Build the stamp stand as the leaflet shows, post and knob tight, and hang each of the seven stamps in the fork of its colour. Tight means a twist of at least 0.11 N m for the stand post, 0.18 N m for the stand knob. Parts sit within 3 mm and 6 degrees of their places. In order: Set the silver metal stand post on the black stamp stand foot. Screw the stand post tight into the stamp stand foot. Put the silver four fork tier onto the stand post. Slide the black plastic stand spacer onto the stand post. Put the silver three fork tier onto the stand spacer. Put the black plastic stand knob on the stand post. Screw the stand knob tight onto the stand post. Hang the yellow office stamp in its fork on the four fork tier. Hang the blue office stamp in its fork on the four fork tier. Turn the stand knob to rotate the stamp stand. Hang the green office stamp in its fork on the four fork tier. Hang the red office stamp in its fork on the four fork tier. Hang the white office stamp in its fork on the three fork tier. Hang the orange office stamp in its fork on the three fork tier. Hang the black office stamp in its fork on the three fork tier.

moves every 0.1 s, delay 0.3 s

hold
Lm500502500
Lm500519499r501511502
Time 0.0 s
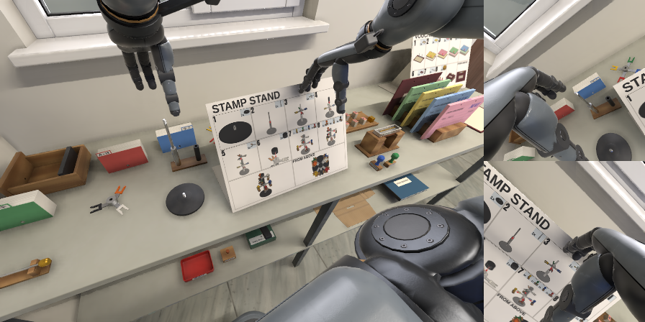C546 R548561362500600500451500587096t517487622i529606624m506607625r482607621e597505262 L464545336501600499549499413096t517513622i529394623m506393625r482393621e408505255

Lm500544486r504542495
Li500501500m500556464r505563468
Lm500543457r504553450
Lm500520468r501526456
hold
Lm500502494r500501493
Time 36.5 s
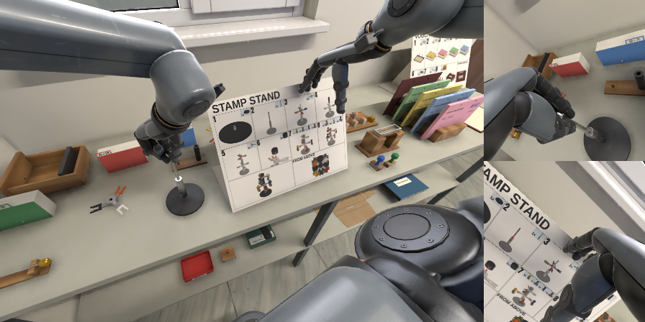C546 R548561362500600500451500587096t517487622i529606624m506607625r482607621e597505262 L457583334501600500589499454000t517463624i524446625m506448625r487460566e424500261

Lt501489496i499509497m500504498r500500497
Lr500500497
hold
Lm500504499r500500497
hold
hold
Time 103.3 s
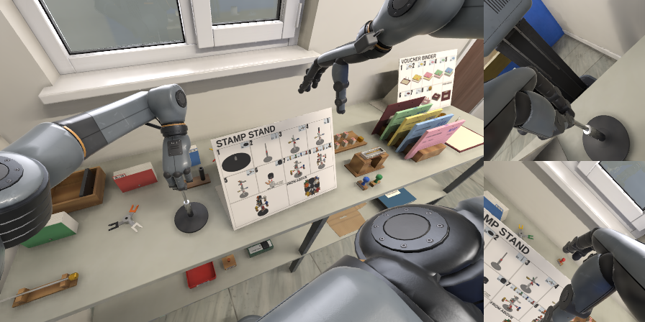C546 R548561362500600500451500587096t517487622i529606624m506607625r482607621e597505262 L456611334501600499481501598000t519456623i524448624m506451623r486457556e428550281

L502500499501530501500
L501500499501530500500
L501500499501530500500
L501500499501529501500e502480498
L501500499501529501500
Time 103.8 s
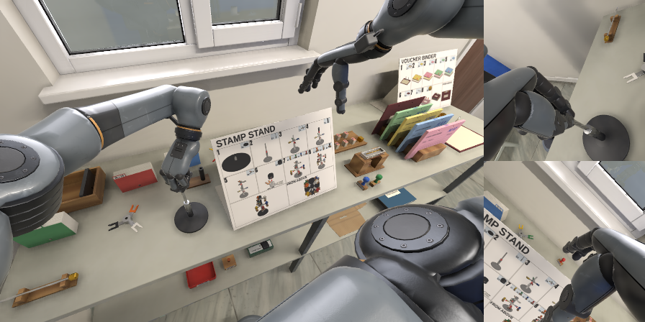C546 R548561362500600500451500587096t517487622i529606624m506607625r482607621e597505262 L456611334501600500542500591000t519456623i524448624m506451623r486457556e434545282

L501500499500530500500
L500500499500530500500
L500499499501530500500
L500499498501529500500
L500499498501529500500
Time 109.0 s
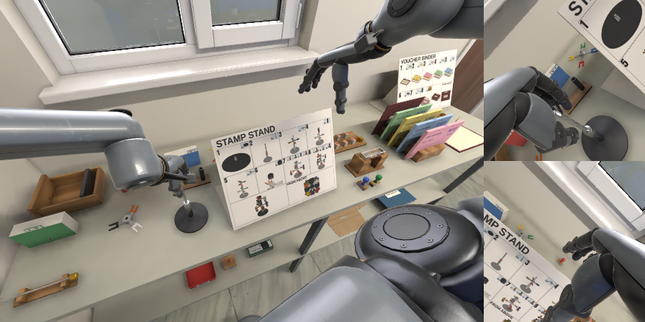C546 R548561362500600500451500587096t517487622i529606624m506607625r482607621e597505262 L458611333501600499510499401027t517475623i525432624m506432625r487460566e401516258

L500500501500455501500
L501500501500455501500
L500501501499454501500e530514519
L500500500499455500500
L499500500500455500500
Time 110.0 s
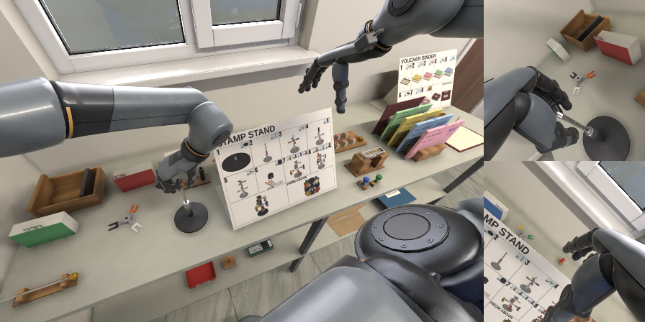C546 R548561362500600500451500587096t517487622i529606624m506607625r482607621e597505262 L457611334501600501597499526027t517475623i525432624m506432625r487460566e429527278

L499500500500456500500
L498500499500456500500
L498501499500455500500
L498500499500455500500
L498500499501456500500
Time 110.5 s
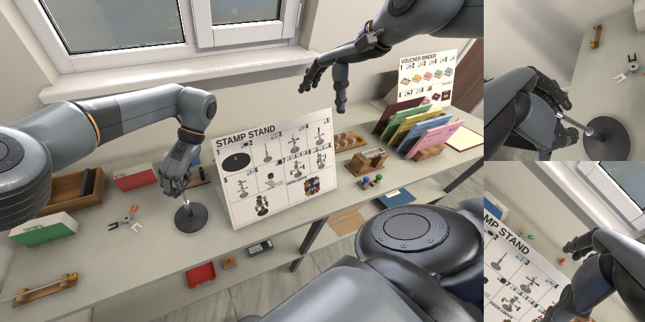C546 R548561362500600500451500587096t517487622i529606624m506607625r482607621e597505262 L456611334500600501544500590027t517475623i525432624m506432625r487460566e433541282

L499500499501456500500
L499500499500455499500
L499500498500455499500e460500484
L500500498501455500500
L500500498501456500500
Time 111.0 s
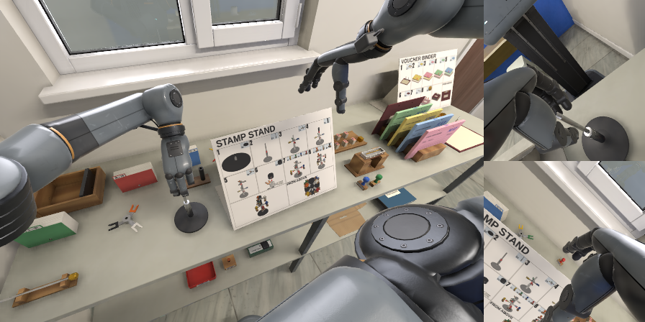C546 R548561362500600500451500587096t517487622i529606624m506607625r482607621e597505262 L456611333499600501461499592027t517475623i525432624m506432625r487460566e423549279

L500499498501456499500
L501499498501455499500
L501500499501455499500
L501500499501455499500
L501500499501455500500
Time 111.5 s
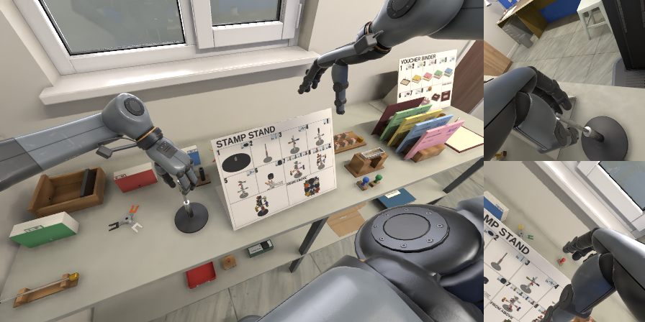C546 R548562362500600500451500587096t517487622i529606624m506607625r482607621e597505262 L456611332498600499405498530027t517475623i525432624m506432625r487460566e402549268

L502499499501456500500e487470478
L502499499502461500500
L502499499502470500500
L502498499501481499500
hold
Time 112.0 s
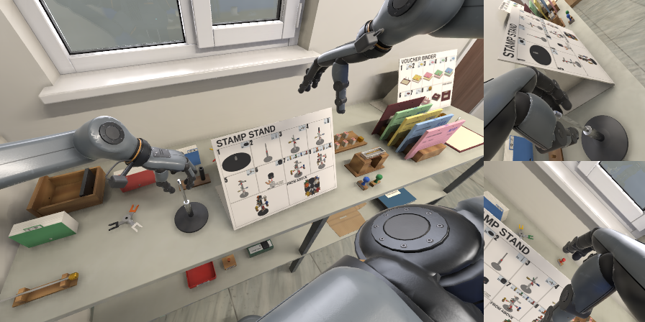C546 R548561362500600500451500587096t517487622i529606624m506607625r482607621e597505262 L457611332499600498415498448027t517475623i525432624m506432625r487460566e389539254

L499500500500498500500
hold
hold
L501500499t500496500i500504500m500505500
hold
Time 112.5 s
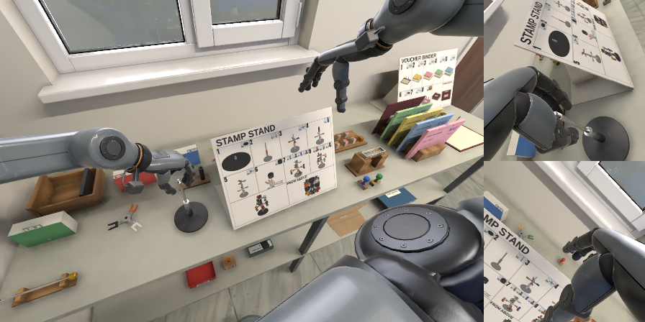C546 R548560362500600500451500587096t517487622i529606624m506607625r482607621e597505262 L457610332500600499430500429027t517475623i525432624m506432625r487460566e390528252

Lm500505500
Lt500497500i500504500m500505500
Lt500497500i500504500m500505500
Lt500497500m500505500
Lt500496500i500504500m500505500
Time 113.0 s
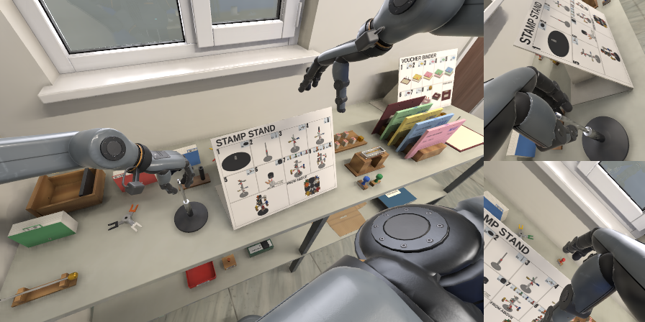C546 R548560362500600500451500587096t517487622i529606624m506607625r482607621e597505262 L457610332500600499429499429019t517471623i525436624m506437625r487460566e390528252

Li500504500m500505500
Lt499496500i500504500m500505500
Lt499496500i500504500m500500499
Lt500496500i500504500
Lt500496500i500504500m500499499
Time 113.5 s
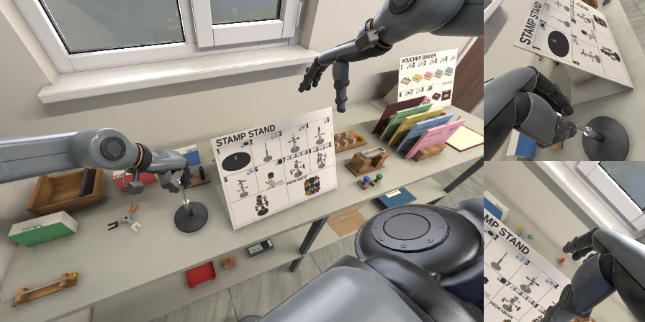C546 R548560362500600500451500587096t517487622i529606624m506607625r482607621e597505262 L457610332500600500429499429007t517467623i525442624m506444625r487460566e390528252

Lt500496500i500504500
Lt500496500
Lt500499500i500501500
Lt501496498i500502499m500502499r500500499
L500500500500504500500t501493497i500503498m500504498r500500497
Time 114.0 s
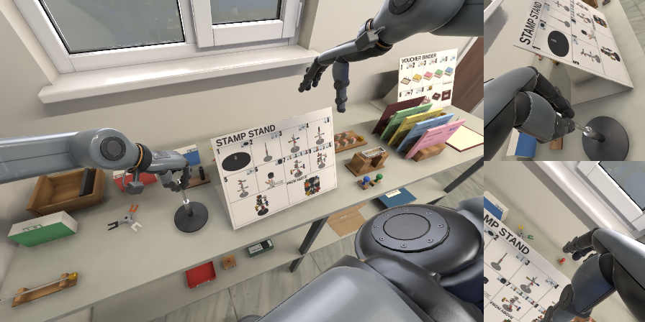C546 R548560362500600500451500587096t517487622i529606624m506607625r482607621e597505262 L457610332500600499429499429000t517462624i524447625m506443624r487460566e390528252

L500500500500510500500
L500500500500517500500i500503499r500500497
L500500500500524500500i500501500m500504499r500500497
L499500501500528500500r500500497
L500500501500529500500r500500497
L500500500500529500500
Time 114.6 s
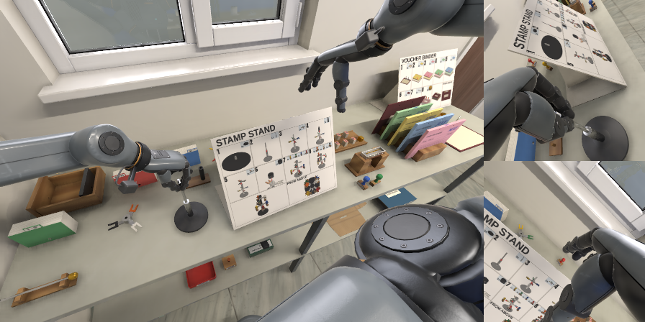C546 R548560362500600500451500587096t517487622i529606624m506607625r482607621e597505262 L457610332499600499420499440000t517460623i524449623m506444624r487460563e388534252

L500500500500529500500r500499497
L500500500500529500500
L500500500500529501500
L500500501500529501500i500502499m500502499r500499499
L501500501499530501500
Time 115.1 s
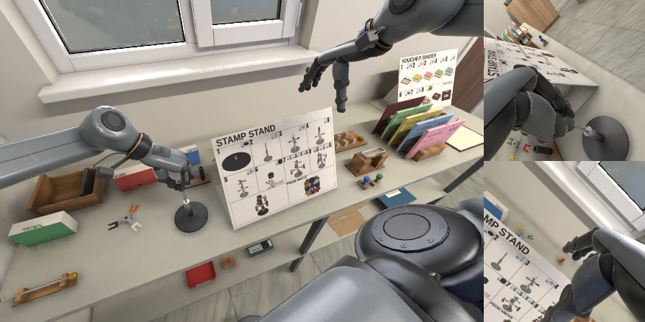C546 R548560362500600500451500587096t517487622i529606624m506607625r482607621e597505262 L456610332500600500400500491000t518460623i524449624m506445624r487460559e392545259

L501500500499530501500
L501500500500529501500r500499499
L501500500500529501500
L501500500500529501500
L501500501500530501500
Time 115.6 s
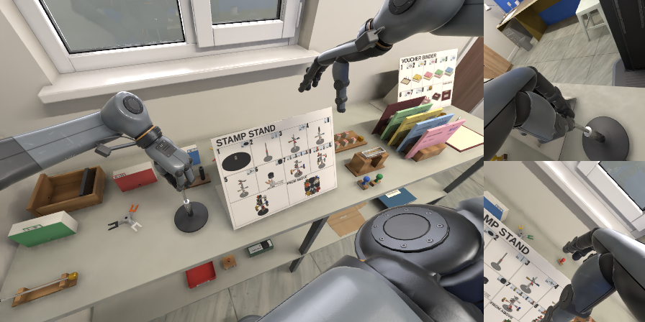C546 R548560362500600500451500587096t517487622i529606624m506607625r482607621e597505262 L456610332500600500411500546000t518460623i524449624m506445624r487458557e403549269

L501500501500530501500
L501500500500530501500
L501500500500529501500
L501500500501529501500
L501500500501530502500
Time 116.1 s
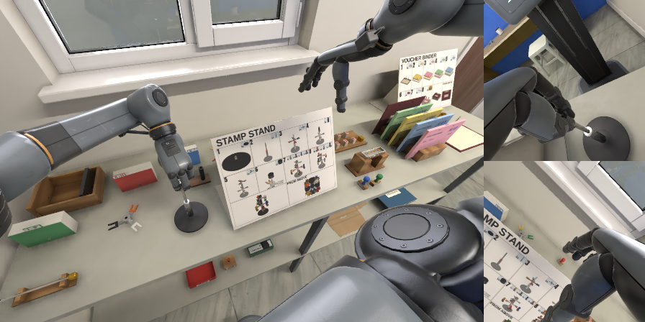C546 R548560362500600500451500587096t517487622i529606624m506607625r482607621e597505262 L456610333500600500449500586000t519460623i524449624m506445624r486457556e418550277

L501500500501530502500
L501500500500529501500
L501500500500529501500
L501500500501530501500
L501500500501530501500
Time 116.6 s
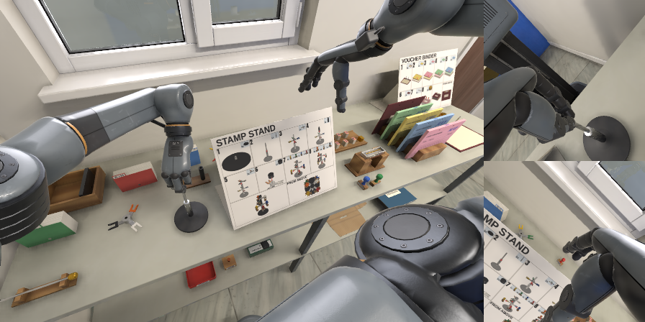C546 R548560362500600500451500587096t517487622i529606624m506607625r482607621e597505262 L456610333500600501502499600000t519460623i524449624m506446624r486457556e429547281

L500500500501530501500
L500500499501529501500e502481499
L501500500501529501500
L501500500500530501500
L500499499500530501500
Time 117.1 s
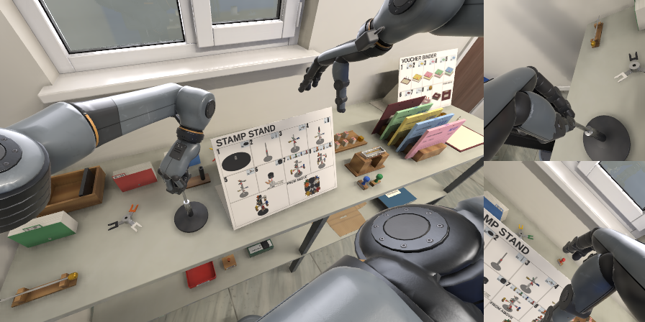C546 R548560362500600500451500587096t517487622i529606624m506607625r482607621e597505262 L456610334501600500555499583000t519459623i524449624m506446624r486457556e433541281

L500500499501530500500
L500500499501530500500
L500499499501529500500
L500499499501529500500
L500500499501530501500
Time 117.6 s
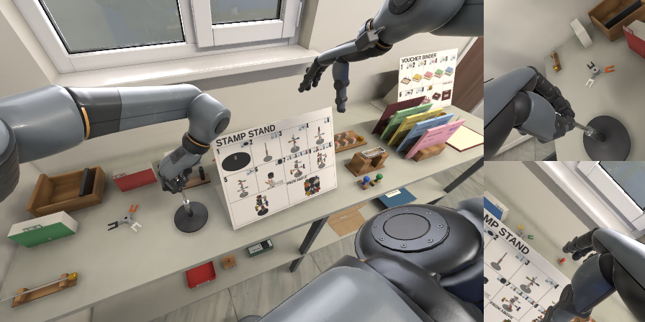C546 R548560362500600500451500587096t517487622i529606624m506607625r482607621e597505262 L457610334501600500591499541000t519459623i524449624m506445624r486457556e431531279

L500500499501530501500
L500499499500530500500
L499499498500529500500
L499499498501529500500
L499499499501530500500
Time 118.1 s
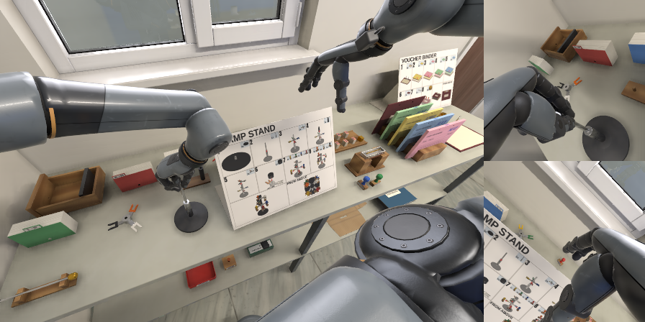C546 R548560362500600500451500587096t517487622i529606624m506607625r482607621e597505262 L457610334500600500599500486000t519459622i524448624m506445624r486457556e426523275

L499499499500530500500
L499499498500529499500
L499499498501529499500e480491485
L499500499501530500500
L499500499501530500500
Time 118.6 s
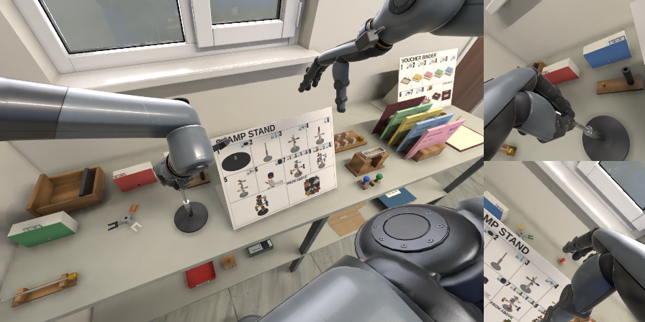C546 R548560362500600500451500587096t517487622i529606624m506607625r482607621e597505262 L458610334500600499577499436000t519459622i524448624m506445624r486457556e417517270

L499499499500530499500
L499499499500530499500
L499500499500530499500
L499499499500529499500
L499499499500529499500e483506487
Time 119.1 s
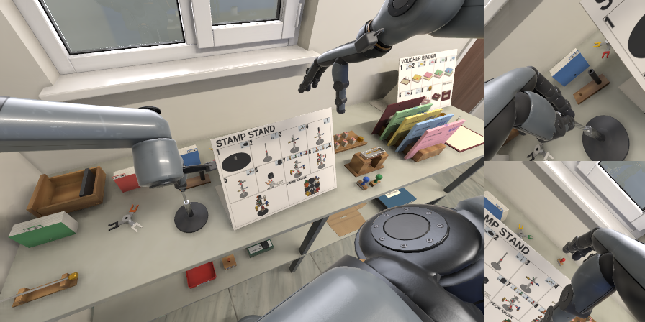C546 R548561362500600500451500587096t517487622i529606624m506607625r482607621e597505262 L458611333500600499530499405000t519459622i524448624m506445624r486457556e406516262

L499500500500526499500
L499500500501521499500
L499499500501513499500
hold
hold
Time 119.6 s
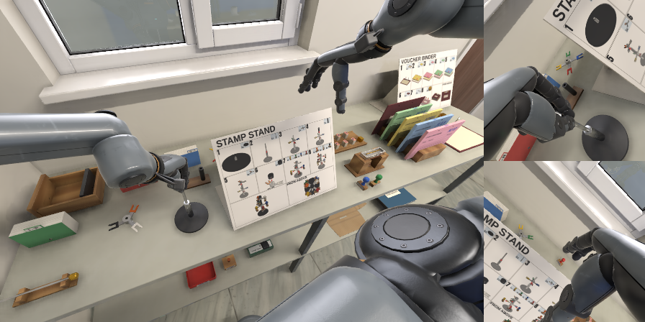C546 R548561362500600500451500587096t517487622i529606624m506607625r482607621e597505262 L458611332499600498477498403000t519459622i524448624m506445624r486457556e396520255

hold
Lt499497499i500501500m500501499r500500501
Lt498504500i501494501m500495500r500501504
Lt498513501i501487501m500489501r500502508
Lt498515501m500488501r500500507
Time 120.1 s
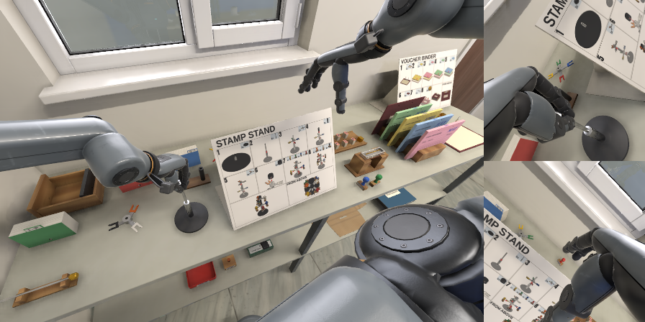C546 R548561362500600500451500587096t517487622i529606624m506607625r482607621e597505262 L457611332500600499466499406000t519459622i524448624m506445624r486457556e394522254

Lt499512501i501488500r500500506
Lr500501504
Lt500502500
Li500499500r500501501
hold
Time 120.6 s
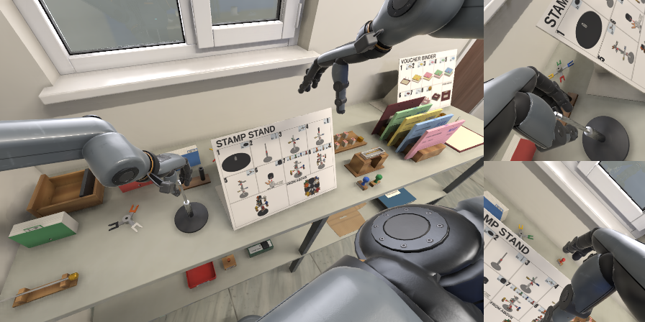C546 R548561362500600500451500587096t517487622i529606624m506607625r482607621e597505262 L457611333500600499466499406024t517473624i525434625m506433625r487458565e394522253

L500501500
L500502500500496500500
L500501500500486499500
L501500500500474500500
L502500500499463501500e522488515
L501499502500457501500
L501499502501455500500
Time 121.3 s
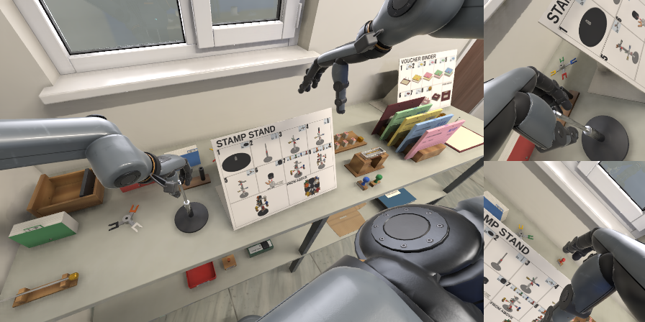C546 R548561362500600500451500587096t517487622i529606624m506607625r482607621e597505262 L458612333501600499475499403026t517474624i525432625m506432625r487460567e396520254

L500499501500455501500
L500500501499455501500
L500500501500454501500
L500500501500454501500
L501500500499455500500
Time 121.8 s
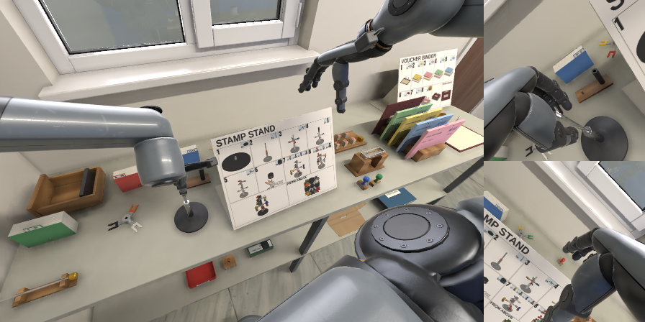C546 R548561362500600500451500587096t517487622i529606624m506607625r482607621e597505262 L457611333502600500551499414026t517474624i525432625m506432625r487460567e409517265

L500501500499455500500e526516517
L499501500499455500500
L499500501499456500500
L499500501500456500500
L499500500500456500500
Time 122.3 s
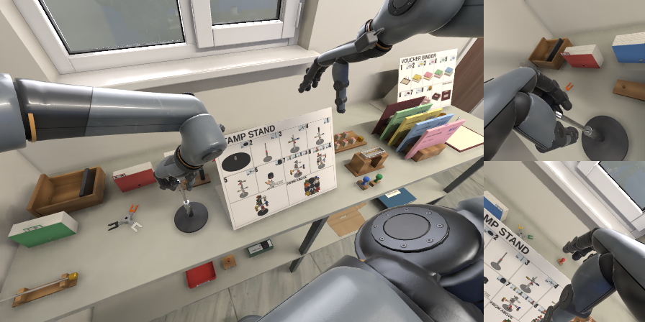C546 R548561362500600500451500587096t517487622i529606624m506607625r482607621e597505262 L457611334501600501599499483026t517474624i525432625m506432625r487460567e424524275

L499501500500456500500
L499501500500455500500
L499500500500456500500
L498500500500456500500
L499500499500455500500
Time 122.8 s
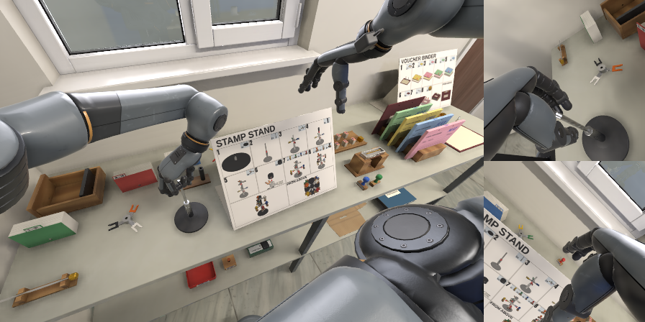C546 R548561362500600500451500587096t517487622i529606624m506607625r482607621e597505262 L456611334501600501582499557026t517474624i525432625m506432625r487460567e432537281

L499500499500455500500
L498501499500456499500
L498501499500456499500
L499500499500455500500
L499499498500455500500
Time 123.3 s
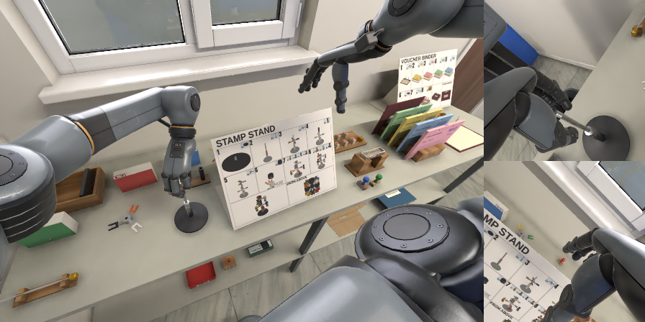C546 R548561362500600500451500587096t517487622i529606624m506607625r482607621e597505262 L456611333499600501502499600026t517474624i525432625m506432625r487460567e429548281

L499499498500456499500e458499480
L500500498500456499500
L500500498501455500500
L500500498501455500500
L501499498501455499500
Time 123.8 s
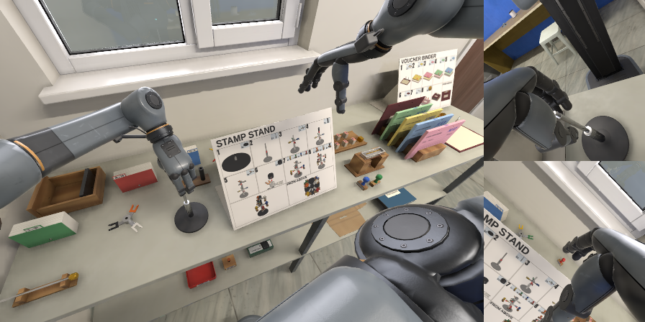C546 R548561362500600500451500587096t517487622i529606624m506607625r482607621e597505262 L456611333499600500432499573026t517474624i525432625m506432625r487460567e410551274

L501500499501455499500
L501500499501455499500
L502500499501456500500
L502499499501461500500
L502499499501470499500e501466492
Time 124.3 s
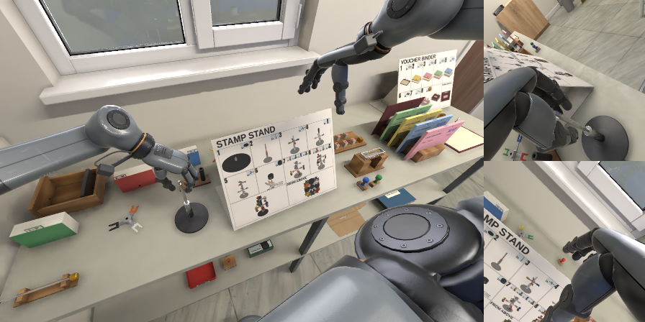C546 R548562362500600500451500587096t517487622i529606624m506607625r482607621e597505262 L456612332499600499400499496026t517474624i525432625m506432625r487460567e391548259

L501499499501481499500
L500499499500492500500
hold
hold
hold
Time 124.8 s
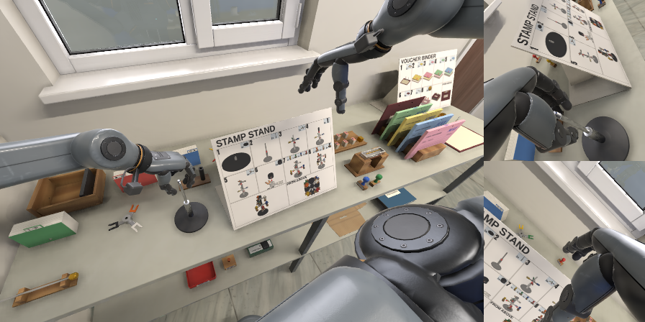C546 R548561362500600500451500587096t517487622i529606624m506607625r482607621e597505262 L457611333500600500428500430026t517474624i525432625m506432625r487460567e388532252

Lt500495500i500504500m500505500
hold
Lt500495500i500505500m500506500
Lt500496500i500505500m500506500
Lt500496500i500505500m500506500
